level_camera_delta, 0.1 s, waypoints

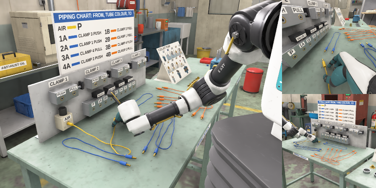R -111 514 890, -55 78 30, 48 0 88, 14, tips 15 26 124, 15 68 125, 7 43 70, -10 42 62, -22 40 57. Base. Camera 528, 0 38 92, 100 -1 0

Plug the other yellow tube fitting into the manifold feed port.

R499497501496500493499t500499500i500499500m500500503r500500501l500500500 B500500500
